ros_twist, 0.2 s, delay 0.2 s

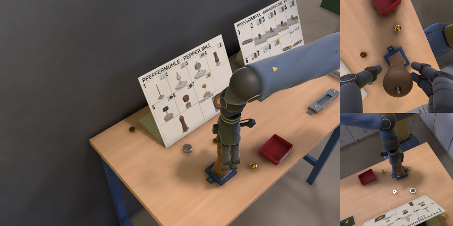R 643 -220 112, 0 0 -100, -85 53 0, 72, tips 0 -48 176, 15 47 178, -15 46 178. Base. Camera 237 337 1034, 53 -43 -73, -63 -77 -1

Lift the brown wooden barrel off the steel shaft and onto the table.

twist: {linear: {x: 0.000, y: 0.000, z: 0.000}, angular: {x: 0.00, y: 0.00, z: 0.00}}
gripper: {position: 0.039}
thumb: {thumb_x: 0.000, thumb_y: 0.032, thumb_z: 0.001}
index: {index_x: 0.000, index_y: -0.033, index_z: 0.001}
middle: {middle_x: 0.000, middle_y: -0.030, middle_z: 0.001}
cmd_vel: {linear: {x: 0.000, y: 0.000}, angular: {z: 0.00}}
